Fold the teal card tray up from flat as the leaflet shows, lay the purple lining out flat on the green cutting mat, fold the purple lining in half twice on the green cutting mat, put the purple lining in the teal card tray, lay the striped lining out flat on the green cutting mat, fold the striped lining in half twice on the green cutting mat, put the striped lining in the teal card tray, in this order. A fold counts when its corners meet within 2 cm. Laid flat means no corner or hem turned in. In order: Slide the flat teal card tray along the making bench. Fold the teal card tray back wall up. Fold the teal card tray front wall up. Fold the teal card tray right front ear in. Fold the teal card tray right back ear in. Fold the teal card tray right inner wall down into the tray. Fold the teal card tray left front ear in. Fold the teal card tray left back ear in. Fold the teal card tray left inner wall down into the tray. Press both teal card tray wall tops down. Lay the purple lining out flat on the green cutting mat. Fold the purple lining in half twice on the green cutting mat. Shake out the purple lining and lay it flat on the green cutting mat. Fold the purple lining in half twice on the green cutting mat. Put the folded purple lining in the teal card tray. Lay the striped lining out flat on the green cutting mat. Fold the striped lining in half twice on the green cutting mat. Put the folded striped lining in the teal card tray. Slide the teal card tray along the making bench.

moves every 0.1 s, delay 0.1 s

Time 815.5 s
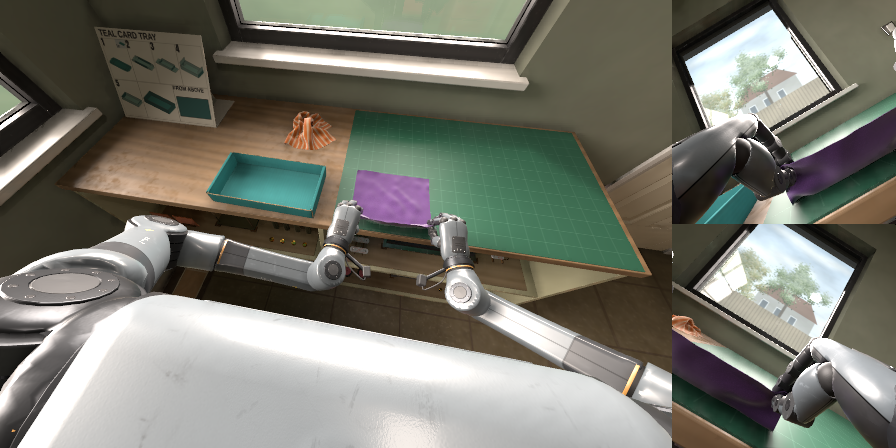C560 R570640331497568574511427567000t517531622i523544623m506544623r487548620e622582222 L517639340529567568489573432000t517467623i523454623m506455624r487454620e415597295 E510560

R502492513489500502500 L502491513489500502500
R502491513490500502500 L502491513489500502500
R502491512491500501500 L502492512491500501500
R502493511492500501500 L502493510492500501500
R501495508493500501500 L502495508494500501500
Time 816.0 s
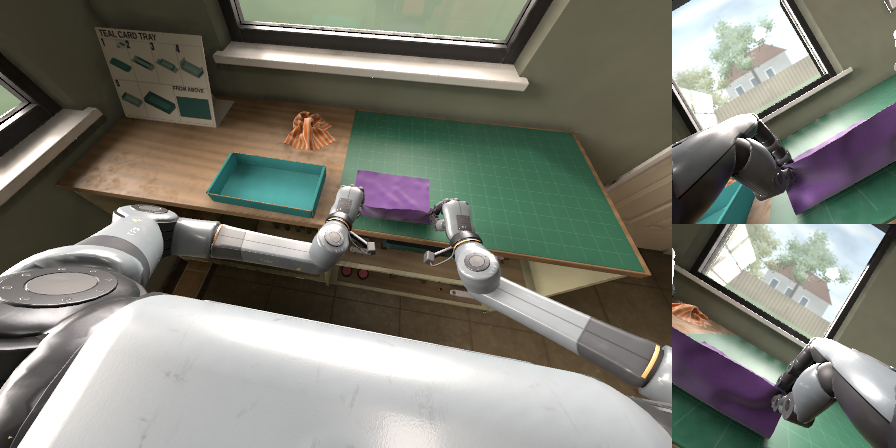C560 R571636336495579561513440579000t517531622i523544623m506544623r487548620e624579225 L518636346527579555487559421000t517467623i523454623m506455624r487454620e414593297 E510560

R500496506495500501500 L501495506496500501500
hold
R500499501 L500499501499500500500
hold
hold
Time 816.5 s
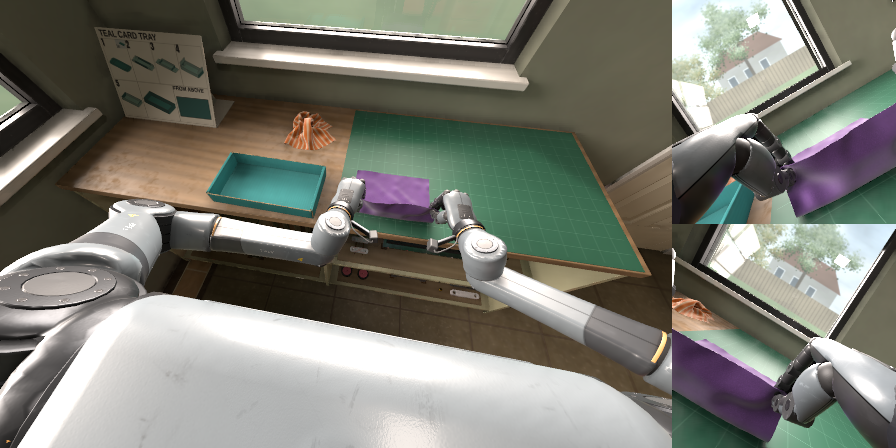C560 R571635339493584554514447583000t517531622i523544623m506544623r487548620e625577228 L518634348526583549486553416000t517467623i523454623m506455624r487454620e414592299 E510560

hold
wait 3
R501499503499500500500 L500499503499500500500
R501498506497500500500 L501498506497500501500
R502497510494501501500 L501498510495500501500e502493508
R502497512493501501500 L502498512493500501500
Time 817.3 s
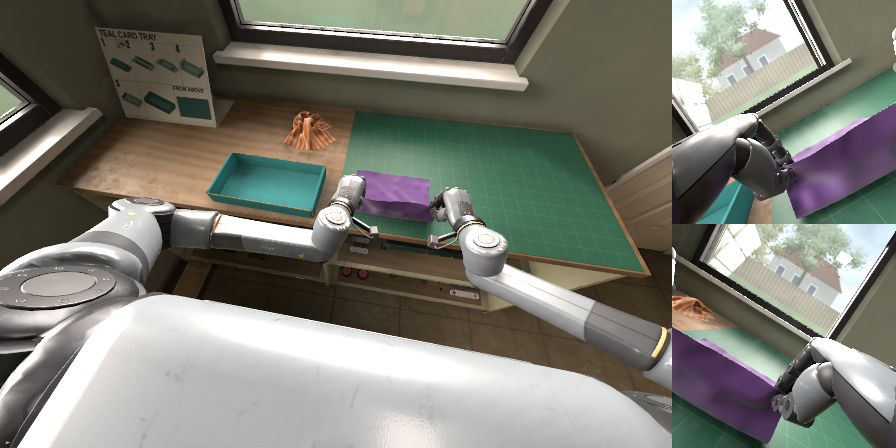C560 R572634341493585552514449585000t517531622i523544623m506544623r487548620e625577229 L519634350525585546485550415000t517467623i523454623m506455624r487454620e414591299 E510560

R502496514492500501500 L502497514491500501500
R502495515490500502500 L503495515490500502500
R502495515490500502500 L503495515490500502500
R502496516490500501500 L503496516490500502500
R503497518490500501500 L502497518490500502500
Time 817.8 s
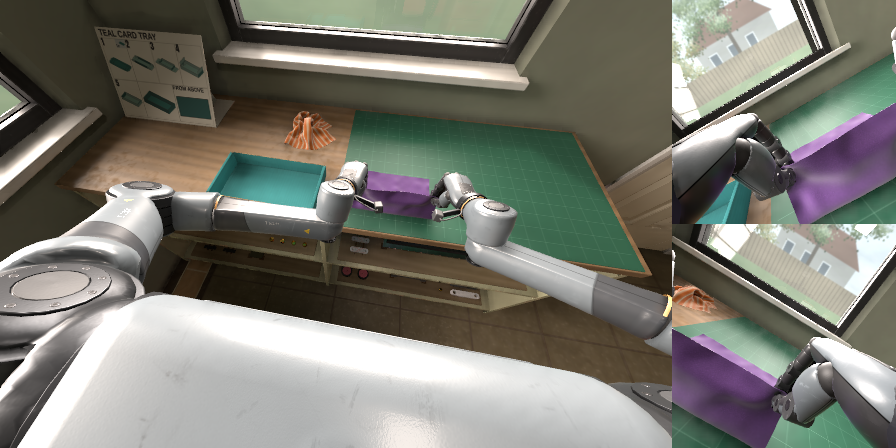C560 R573632348490592537516465592000t517531622i523544623m506544623r487548620e626572238 L520632357523592531484535408000t517467623i523454623m506455624r487454620e416586304 E510560

R503499518490500502500 L503499519490500502500e508487512
R503501519490500502500 L503501519490500502500
R504503521490500501500 L503503520490500502500
R504505521489500501500e494491528 L504505521490500501500
R504507521489500502500 L504507523490499501500
